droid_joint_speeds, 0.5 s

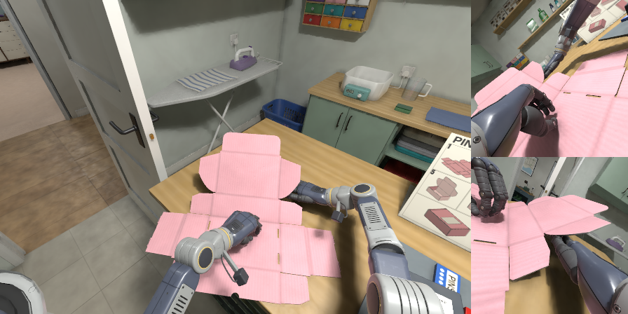R joints 5 52 -5 24 66 -69 -84, 641 -61 839, 2 39 -92, 43 83 36, 28, tips 51 105 74, 27 143 96, 4 153 102, -17 145 98, -40 123 85. L joints 2 -6 -12 105 25 -41 -30, 478 57 873, 37 -21 -90, -79 44 -43, 12, tips 15 -34 124, 21 -61 125, 4 -61 125, -12 -62 121, -27 -63 109. Torso joints 619. Base. Head 14 40. Camera 115 20 1489, 74 19 -65, 24 -97 0

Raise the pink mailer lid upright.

[-0.05, 0.10, 0.02, -0.19, 0.07, -0.19, -0.25, 0.69, 0.004, -0.001, -0.001, 0.000, 0.000, 0.000, 0.000, 0.000, 0.000, 0.000, 0.000, 0.000, 0.000, 0.000, 0.000, 0.00, 0.00, 0.00, 0.00, 0.00, 0.00, 0.00, 0.70, 0.000, 0.003, -0.001, 0.000, 0.000, 0.000, 0.000, 0.000, 0.000, 0.000, 0.000, 0.000, 0.000, 0.000, 0.000, 0.000, 0.000, 0.000, 0.000, 0.00, 0.00]
